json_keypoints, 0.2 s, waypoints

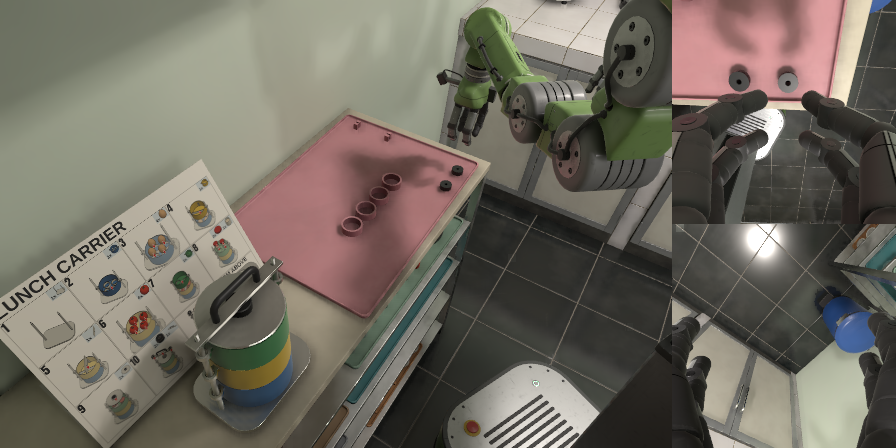R 409 -399 200, 0 0 -100, 42 91 0, 126, tips 18 -74 147, 18 74 147, -18 74 147, -18 -74 147. L 540 -29 134, -1 1 -100, 42 -91 -1, 26, tips 19 21 147, 18 -21 147, -18 -21 147, -18 21 147. Base. Camera -148 760 859, 59 -37 -72, -53 -85 0
{"right": {"points": [409.5, -399.6, 319.8, 378.6, -465.4, 199.6, 440.4, -333.0, 200.0], "thumb": [18.4, -73.9, 146.7], "index": [18.4, 73.7, 146.7], "middle": [-18.4, 73.7, 146.7], "ring": [-18.4, -73.7, 146.7]}, "left": {"points": [540.6, -30.4, 253.9, 549.2, -49.8, 133.7, 530.2, -8.3, 134.3], "thumb": [18.7, 20.8, 146.7], "index": [18.4, -20.8, 146.7], "middle": [-18.4, -21.0, 146.7], "ring": [-18.4, 21.1, 146.6]}, "base": [0.0, 0.0, 0.000]}

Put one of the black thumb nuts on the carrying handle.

{"right": {"points": [409.5, -399.2, 319.9, 378.5, -465.1, 199.8, 440.3, -332.8, 200.0], "index": [18.4, 73.6, 146.7], "middle": [-18.4, 73.6, 146.7], "ring": [-18.4, -73.6, 146.7]}, "left": {"points": [542.3, -35.0, 209.1, 552.4, -55.6, 89.2, 533.2, -14.2, 89.1], "thumb": [18.7, 21.0, 146.8], "index": [18.4, -20.7, 146.9], "middle": [-18.4, -21.4, 147.1], "ring": [-18.4, 21.4, 147.0]}, "base": [0.2, -0.1, 0.000]}
